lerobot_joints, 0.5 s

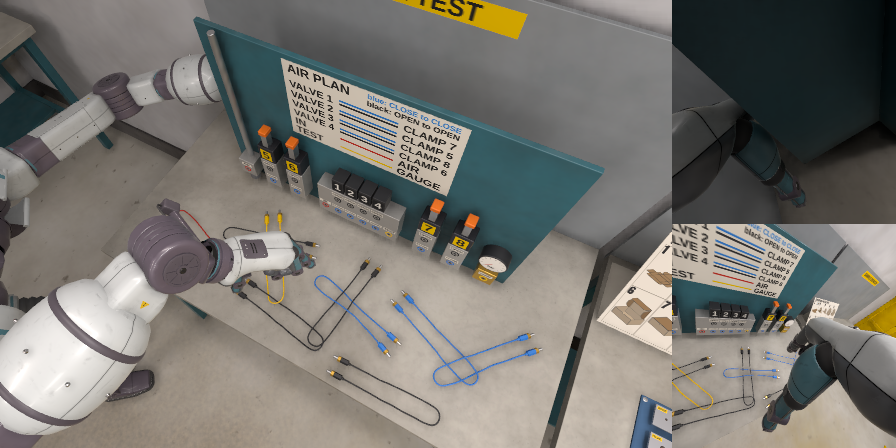R joints 12 135 46 88 111 -68 31, 799 -327 1218, 0 0 -100, 100 0 0, 83, tips 21 -14 152, 22 125 154, 8 54 93. L joints 117 43 -65 72 78 -73 -25, 953 318 833, 4 24 -97, -68 71 15, 119, tips 22 13 152, 30 -129 154, 6 -130 155. Torso joints 229. Base. Camera 834 -642 1949, 13 45 -88, 95 -32 -3
{"right_j1.pos": 12.0, "right_j2.pos": 134.7, "right_j3.pos": 46.1, "right_j4.pos": 87.6, "right_j5.pos": 110.8, "right_j6.pos": -67.5, "right_j7.pos": 31.1, "right_grip.pos": 70, "right_thumb_x.pos": 21.4, "right_thumb_y.pos": -13.8, "right_thumb_z.pos": 151.9, "right_index_x.pos": 21.9, "right_index_y.pos": 125.4, "right_index_z.pos": 154.1, "right_middle_x.pos": 8.0, "right_middle_y.pos": 54.4, "right_middle_z.pos": 93.0, "left_j1.pos": 116.9, "left_j2.pos": 43.3, "left_j3.pos": -64.6, "left_j4.pos": 72.5, "left_j5.pos": 77.7, "left_j6.pos": -73.4, "left_j7.pos": -25.1, "left_grip.pos": 100, "left_thumb_x.pos": 21.8, "left_thumb_y.pos": 13.4, "left_thumb_z.pos": 152.0, "left_index_x.pos": 29.8, "left_index_y.pos": -128.5, "left_index_z.pos": 154.0, "left_middle_x.pos": 5.7, "left_middle_y.pos": -130.1, "left_middle_z.pos": 154.6, "t1.pos": 229.4, "forward.pos": 0.0, "left.pos": 0.0, "turn_left.pos": 0.0}

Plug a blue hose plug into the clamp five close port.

{"right_j1.pos": 12.0, "right_j2.pos": 134.7, "right_j3.pos": 46.1, "right_j4.pos": 87.7, "right_j5.pos": 110.7, "right_j6.pos": -67.5, "right_j7.pos": 31.1, "right_grip.pos": 70, "right_thumb_x.pos": 21.3, "right_thumb_y.pos": -13.4, "right_thumb_z.pos": 152.0, "right_index_x.pos": 21.8, "right_index_y.pos": 129.5, "right_index_z.pos": 152.5, "right_middle_x.pos": 8.7, "right_middle_y.pos": 54.8, "right_middle_z.pos": 93.6, "left_j1.pos": 116.6, "left_j2.pos": 44.1, "left_j3.pos": -64.5, "left_j4.pos": 73.4, "left_j5.pos": 77.7, "left_j6.pos": -73.4, "left_j7.pos": -25.0, "left_grip.pos": 100, "left_thumb_x.pos": 21.9, "left_thumb_y.pos": 13.7, "left_thumb_z.pos": 152.1, "left_index_x.pos": 29.5, "left_index_y.pos": -129.4, "left_index_z.pos": 153.8, "left_middle_x.pos": 5.5, "left_middle_y.pos": -130.0, "left_middle_z.pos": 154.4, "t1.pos": 229.4, "forward.pos": 0.0, "left.pos": -0.1, "turn_left.pos": 0.0}
